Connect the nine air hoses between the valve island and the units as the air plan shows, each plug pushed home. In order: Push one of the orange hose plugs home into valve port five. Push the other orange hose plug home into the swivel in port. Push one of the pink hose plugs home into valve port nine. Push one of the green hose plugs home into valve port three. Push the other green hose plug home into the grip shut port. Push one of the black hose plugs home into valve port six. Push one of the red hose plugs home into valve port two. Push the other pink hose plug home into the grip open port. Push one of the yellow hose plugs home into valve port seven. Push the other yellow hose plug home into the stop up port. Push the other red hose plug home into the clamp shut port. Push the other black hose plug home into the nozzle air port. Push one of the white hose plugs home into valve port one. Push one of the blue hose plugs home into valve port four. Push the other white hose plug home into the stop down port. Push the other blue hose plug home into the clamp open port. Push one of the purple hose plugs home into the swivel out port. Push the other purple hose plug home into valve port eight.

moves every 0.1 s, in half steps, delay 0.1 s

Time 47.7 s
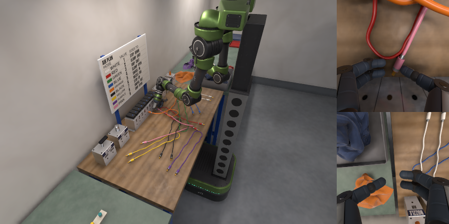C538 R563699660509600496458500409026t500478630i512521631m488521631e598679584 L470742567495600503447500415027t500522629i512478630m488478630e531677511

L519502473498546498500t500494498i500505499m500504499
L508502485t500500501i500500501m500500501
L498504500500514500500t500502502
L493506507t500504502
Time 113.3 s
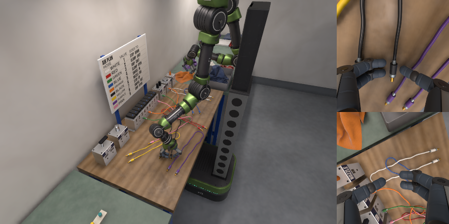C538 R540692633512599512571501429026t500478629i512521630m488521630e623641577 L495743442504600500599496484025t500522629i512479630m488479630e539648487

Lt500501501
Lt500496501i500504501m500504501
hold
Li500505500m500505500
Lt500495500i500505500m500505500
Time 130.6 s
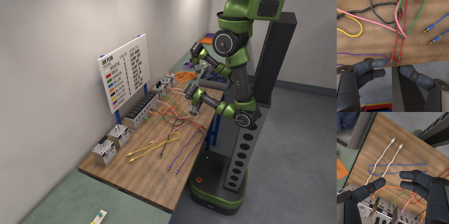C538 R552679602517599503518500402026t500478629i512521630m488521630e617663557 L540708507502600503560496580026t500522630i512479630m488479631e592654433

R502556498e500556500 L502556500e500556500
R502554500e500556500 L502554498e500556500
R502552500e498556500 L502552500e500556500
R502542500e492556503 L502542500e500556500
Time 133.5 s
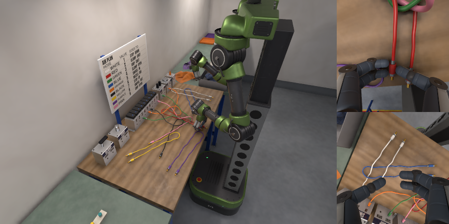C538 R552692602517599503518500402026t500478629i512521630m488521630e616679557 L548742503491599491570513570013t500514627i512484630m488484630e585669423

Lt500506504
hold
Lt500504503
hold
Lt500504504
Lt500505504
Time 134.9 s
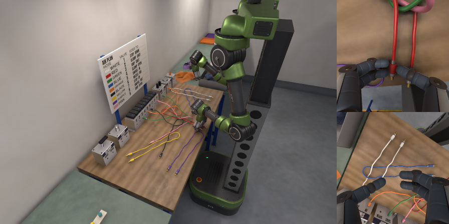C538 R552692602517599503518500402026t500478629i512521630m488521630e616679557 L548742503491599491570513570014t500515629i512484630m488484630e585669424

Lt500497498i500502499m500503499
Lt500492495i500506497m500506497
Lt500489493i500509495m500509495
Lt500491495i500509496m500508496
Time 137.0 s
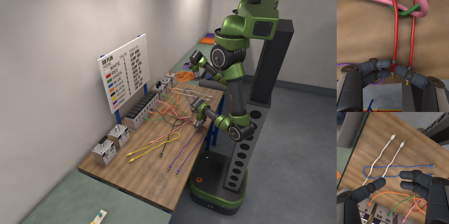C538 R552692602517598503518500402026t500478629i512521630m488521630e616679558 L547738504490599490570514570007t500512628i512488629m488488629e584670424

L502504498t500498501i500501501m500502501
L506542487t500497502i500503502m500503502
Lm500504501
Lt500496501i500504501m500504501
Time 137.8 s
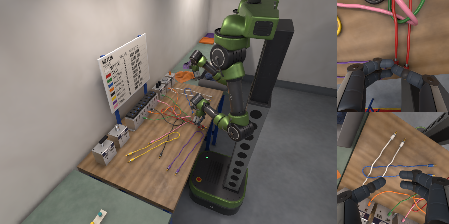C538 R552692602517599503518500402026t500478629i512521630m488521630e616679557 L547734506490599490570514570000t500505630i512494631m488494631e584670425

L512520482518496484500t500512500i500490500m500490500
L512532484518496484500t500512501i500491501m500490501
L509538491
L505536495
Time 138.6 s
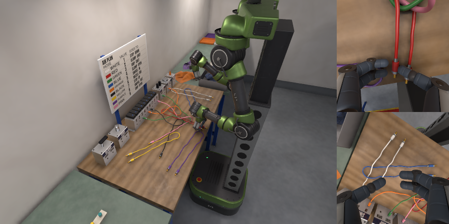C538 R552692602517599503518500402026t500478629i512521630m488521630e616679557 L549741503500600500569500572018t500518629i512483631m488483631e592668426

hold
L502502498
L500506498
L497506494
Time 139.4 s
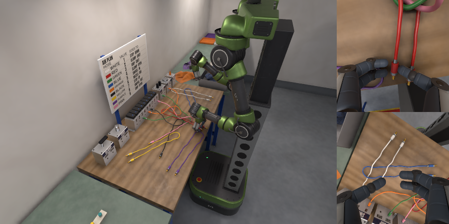C538 R552692602517599503518500402026t500478629i512521630m488521630e616679557 L548742502500600500569500572019t500518629i512483631m488483631e593668427

Lm500499500
hold
hold
hold
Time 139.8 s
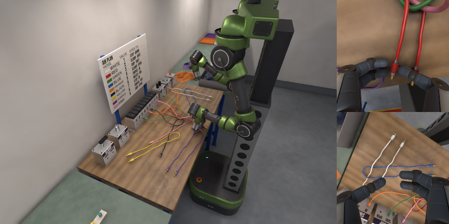C538 R552692602517599503518500402026t500478629i512521630m488521630e616679558 L547742501500600500569500572019t500518629i512483631m488483630e594668429

hold
L493498491t500509500i500492500m500490500
L486498486t500513500i500487500m500483500
L486498484m500482500
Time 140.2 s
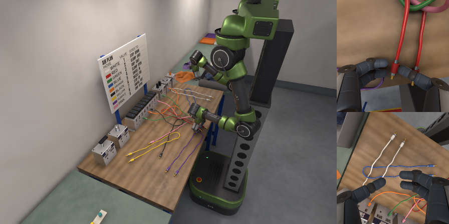C538 R552692602517599503518500402026t500478629i512521630m488521630e616679557 L546742501500600500569500572021t500520629i512482631m488482630e595668429

L491500489m500492500
L495496493m500499500
L498492496m500503500
L500490498
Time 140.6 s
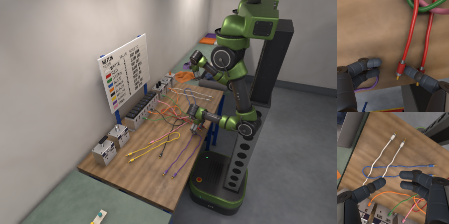C538 R552692602517599503518500402026t500478629i512521630m488521630e616679557 L544742499500600500569500572045t500531629i512470631m488467630e597668431

hold
hold
hold
hold
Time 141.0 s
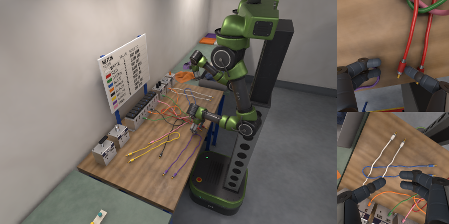C538 R552692602517599503518500402026t500478629i512521630m488521630e616679557 L544741498500600500569500572045t500531629i512470631m488470630e597668431

hold
L511500511504508501500t500492500i500509500m500508500
L521502522508516503500t500488500i500512500m500512500
L523508523510518503500t500494500i500505500m500505500
L519512520508514503500t500496498i500504498m500504499
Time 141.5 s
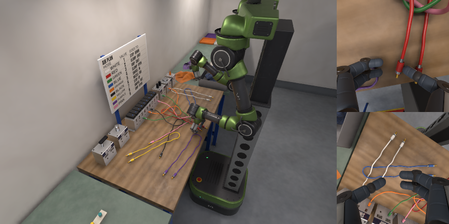C538 R552692602517599503518500402026t500478629i512521630m488521630e616679557 L545741500499600502571499570033t500525630i512476631m488475631e596668430

L511516511t500497500i500504500m500503500
L505516505502504502500t500495498i500504499m500504499
Lt500491496i500507498m500507498
Lt500499501i500501500m500502501
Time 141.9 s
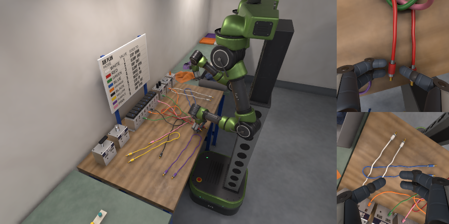C538 R552692602517599503518500402026t500478629i512521630m488521630e616679557 L548743502498600505576498566023t500520629i512481630m488480630e594668428

Lt500500501i500501500m500500501
L502502500t500504503i500498501m500499502
Lt500504503i500499501m500498502
Lm500498503
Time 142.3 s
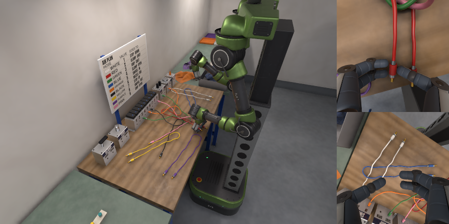C538 R552692602517599503518500402026t500478629i512521630m488521630e616679557 L548743502498600505576498565016t500516627i512483630m488483629e594668428

L502502500t500505504
L504498498
L505498495t500505503m500497502
L505502495t500505503m500497502
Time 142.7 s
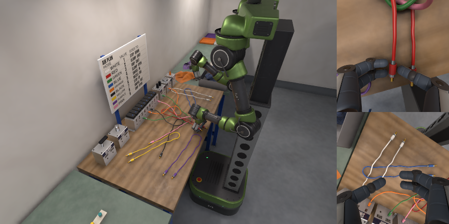C538 R552692602517599503518500402026t500478629i512521630m488521630e616679557 L548743503498600505576498565018t500518629i512482631m488483630e594668428

L503506496
L503508496
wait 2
Lt500497501i500504500m500504500
L503506496t500495500i500505500m500505500
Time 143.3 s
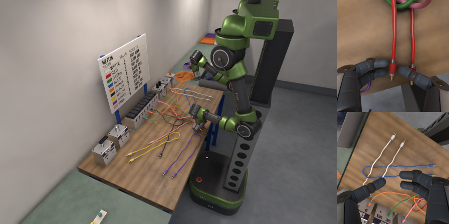C538 R552692602517599503518500402026t500478629i512521630m488521630e616679558 L548742502498600506576498565021t500519630i512482631m488482631e595668427

Li500505500m500506500
Lt500495500i500505500m500506500
Lt500500501i500502500m500505500
Lt500498499i500502499m500502499
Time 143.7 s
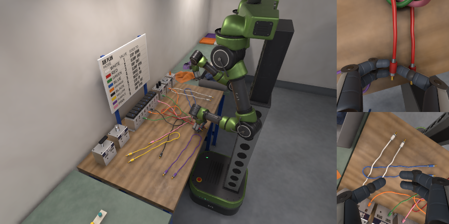C538 R552692602517599503518500402026t500478629i512521630m488521630e616679558 L548743502498600506576498565012t500515629i512486631m488487631e595668427

Lt500492495i500506496m500505496
L500502498t500487491i500510494m500508494
L500488498500502498500t500486491i500511494m500510494
L500466498502502498500m500510495
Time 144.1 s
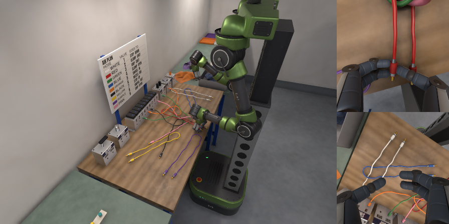C538 R552692602517599503518500402026t500478629i512521630m488521630e616679558 L548743502498600505576498565009t500514628i512488630m488488630e595668427

L498428500504508498500t500488493
L492402501506516501500
L474396503505530509500
L452412504502542518500
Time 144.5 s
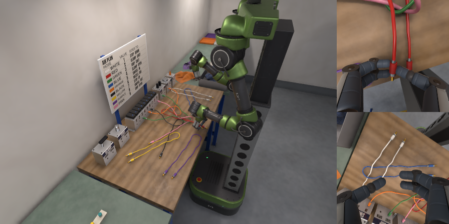C538 R552692602517599503518500402026t500478629i512521630m488521630e616679558 L548734502499600507578496562008t500513627i512488630m488488630e596667428

L428442503500556530500
L408470503499566540500
L392490507500578548500
L382498510499588557500
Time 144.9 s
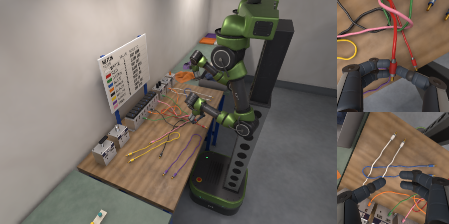C538 R552692602517599503518500402026t500478629i512521630m488521630e616679557 L538723502488599510592507539008t500513627i512488630m488488630e594670433

L374502511497598561500
L368504510493606561500
L364502509487612556500
L360500507480616551500
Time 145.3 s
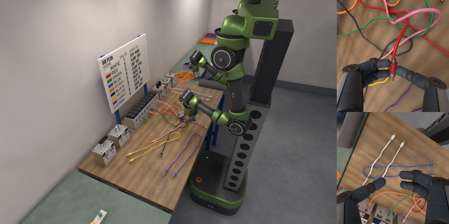C538 R552692602517599503518500402026t500478629i512521630m488521630e616679557 L518723504466591523592537490008t500513627i512488630m488488630e588674440

L356500508473616540500
L354498508467616528500t500489494i500511493
L352498510462616515500
L352496510458616503500
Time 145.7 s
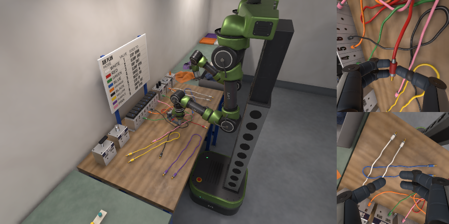C538 R552692602517599503518500402026t500478629i512521630m488521630e616679558 L495723506464586536556552435008t500513627i512488630m488488630e577678451

L354496512459614493500
L357496514464608486500
L361500515470600484500
L367508514476592485500
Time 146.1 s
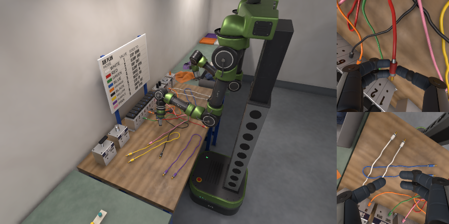C538 R552692602517599503518500402026t500478629i512521630m488521630e616679558 L472723508488593534505534406008t500513627i512488630m488488630e553679465

L385526516483580490500
L409540517491564493500
L444546517496544497500
L471542514500524498500
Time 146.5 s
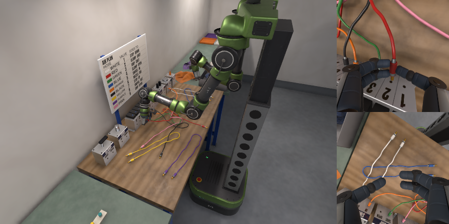C538 R552692602517598503518500402026t500478629i512521630m488521630e616679557 L453727511509597524464525410008t500513627i512488630m488488630e532673475

L489528509
hold
L500504502
hold
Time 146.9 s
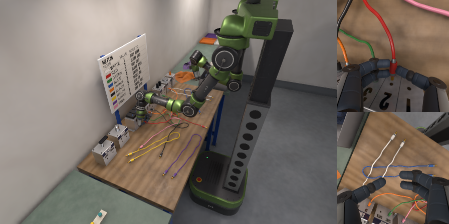C538 R552692602517599503518500402026t500478629i512521630m488521630e616679557 L449732513513597522455526415008t500513627i512488630m488488630e527671477

hold
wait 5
Lt500490495
hold
hold
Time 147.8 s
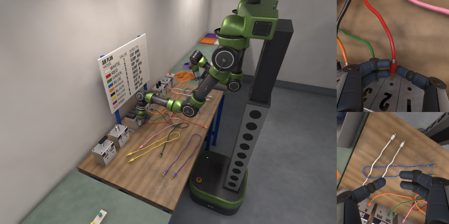C538 R552692602517598503518500402026t500478629i512521630m488521630e616679557 L449732513512597523455526415008t500513627i512488630m488488630e528671477

hold
L491502505503500508500
L481504512508498515500
L478506515508496515500
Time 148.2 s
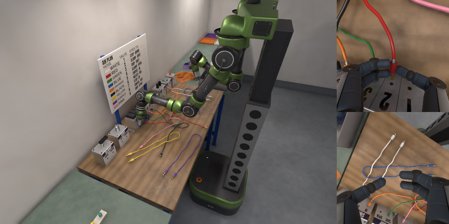C538 R552692602517598503518500402026t500478629i512521630m488521630e616679557 L448733513511597523454525415008t500513628i512488630m488489630e528671477

L481506510505498511500
L487504506
L490502503
L494498503
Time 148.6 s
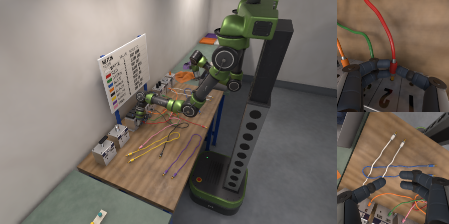C538 R552692602517599503518500402026t500478629i512521630m488521630e616679557 L445734515505596526454525415008t500513628i512488630m488489630e528671477

L496498502
L496498502
L496500502
L494498503
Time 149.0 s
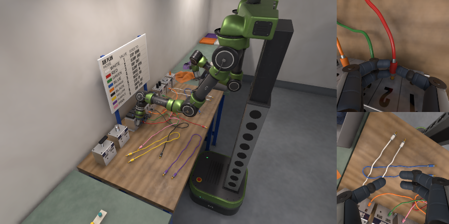C538 R552692602517599503518500402026t500478629i512521630m488521630e616679557 L444734515504596526454525415008t500513628i512488630m488489630e527671478

L494498503
L494498503
hold
hold
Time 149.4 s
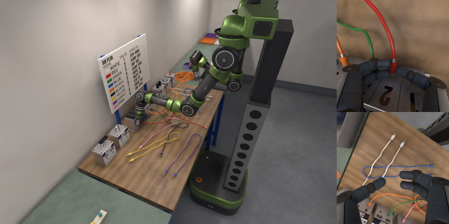C538 R552692602517599503518500402026t500478629i512521630m488521630e616679557 L443734516504596526454525415008t500513628i512488630m488489630e526670478

hold
hold
L496498502i500512492
L492498503
L491498505
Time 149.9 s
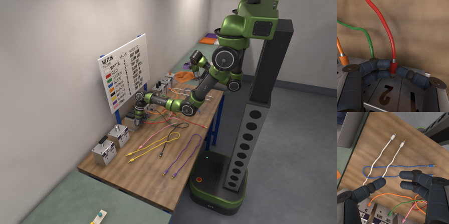C538 R552692602517599503518500402026t500478629i512521630m488521630e616679557 L443734516504596526454525415008t500513628i512488630m488489630e526670478

hold
hold
L494498503
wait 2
L498498500500500500500t500495498i500506497m500505498
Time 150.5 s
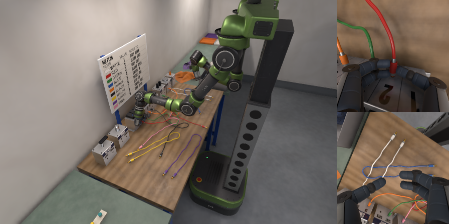C538 R552692602517599503518500402026t500478629i512521630m488521630e616679557 L443734516504596526454525415008t500513628i512488630m488489630e525670479

L504498498500500498500t500501500i500501500m500501500
L511498495497502490500t500502500i500499500m500499500
L519498492492504483500t500503500i500498500m500497500
L519498490i500498499
hold
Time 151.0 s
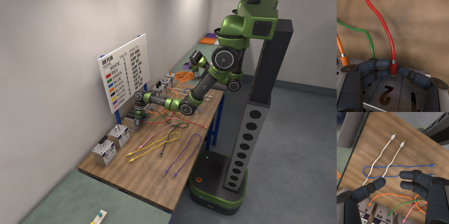C538 R552692602517598503518500402026t500478629i512521630m488521630e616679557 L444734516509597524454526415013t500516628i512486631m488487630e524669479

L509496495t500499500
L506498497500500498500
hold
hold
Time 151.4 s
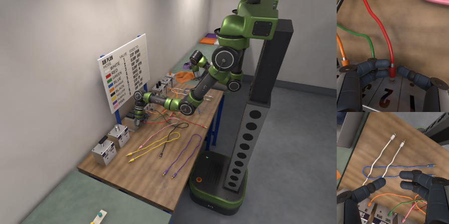C538 R552692602517599503518500402026t500478629i512521630m488521630e616679557 L445733515512597523455526415014t500516628i512485630m488485630e524669479

hold
Lt500497502i500504501m500504501
hold
Lt500496501m500500501
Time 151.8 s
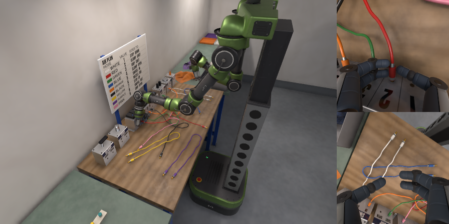C538 R552692602517598503518500402026t500478629i512521630m488521630e616679557 L445734515512597523455526415011t500514629i512486630m488486631e524669479

Lt500501500i500505500m500499499
Li500505500m500499499
Li500506499
Li500506500
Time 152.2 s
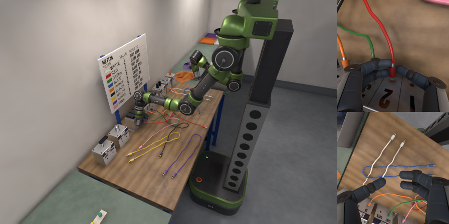C538 R552692602517598503518500402026t500478629i512521630m488521630e616679557 L445734515512597523455526415010t500515630i512490631m488486631e524669479

L500498500i500506499
L496498500i500506499
L489498505t500497499i500503498m500502500
L479496509t500492495i500507495m500505497
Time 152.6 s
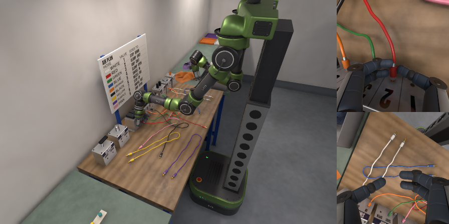C538 R552692602517599503518500402026t500478629i512521630m488521630e616679557 L445734515513597522455526415010t500516630i512493632m488486631e524669479

L471494512t500487492i500511493m500509495
L469494514t500485490i500513491m500511494
Lm500510495
L487494506
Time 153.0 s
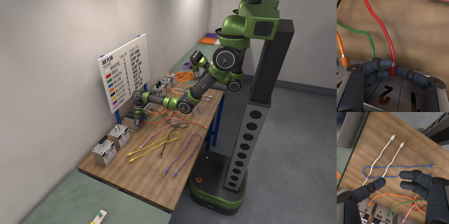C538 R552692602517599503518500402026t500478629i512521630m488521630e616679557 L444734516514597522455526415005t500512628i512492631m488488629e521667481

L496494500i500513492
L502496498
L502496498
hold
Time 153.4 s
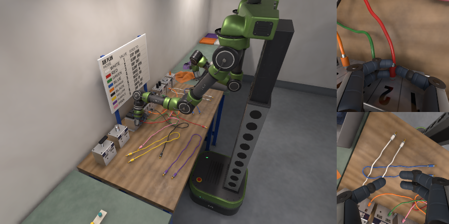C538 R552692602517598503518500402026t500478629i512521630m488521630e616679557 L444734516513597523455526415005t500512628i512492631m488488629e522668480

hold
hold
hold
Lt500488493m500509496
L500496500t500493495i500507495m500505497
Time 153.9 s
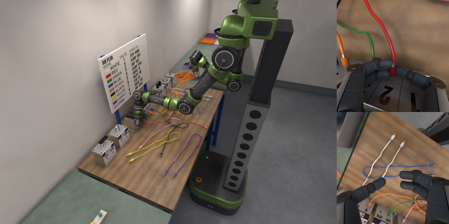C538 R552692602517599503518500402026t500478629i512521630m488521630e616679557 L444734516513597523455526415005t500512628i512492631m488488629e522668480

Lt500502500i500495499m500497500
Lt500509502i500488500m500491501
Lt500510502i500489499m500490501
Lt500509502i500489500
Lt500504500i500495500m500497500
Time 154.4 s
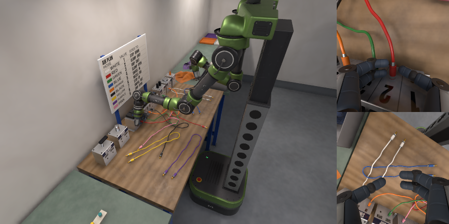C538 R552692602517598503518500402026t500478629i512521630m488521630e616679557 L444733516512597523455526415022t500521629i512482630m488480630e522668480

Lt500501500
L502496498t500499500
L501484496
L503468488500500502500
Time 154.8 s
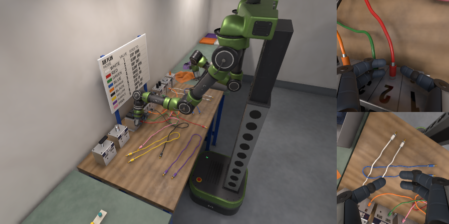C538 R552692602517598503518500402026t500478629i512521630m488521630e616679557 L444733516512597523455526415027t500523630i512479630m488479630e522668480

L504450463498494502500
L508440435496486500500
L517448393494476499500
L527466360492466499500
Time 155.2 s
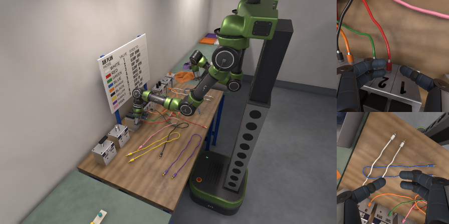C538 R552692602517598503518500402026t500478629i512521630m488521630e616679557 L444726509511597522458524413026t500522630i512479630m488479630e524669478

L532482337492460499500
L533490327492456499500
L533492325490454501500
L533494325490452501500
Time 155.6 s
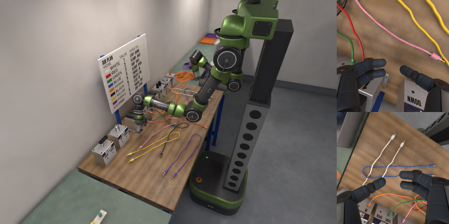C538 R552692602517599503518500402026t500478629i512521630m488521630e616679557 L448722484506598520478521405026t500522630i512479630m488479630e531674469

L535496324488452501500
L537496324488452501500
L537498328488454501500
L534498337488456501500
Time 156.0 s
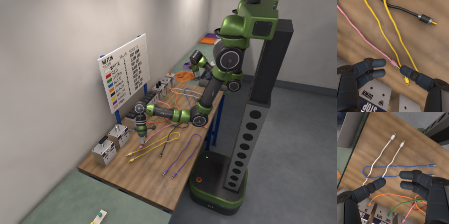C538 R552692602517599503518500402026t500478629i512521630m488521630e616679557 L453722456501599516504516401026t500522630i512479630m488479630e537676462

L530498363490462501500
L522498397492470501500
L513498438
L507498471496492499500
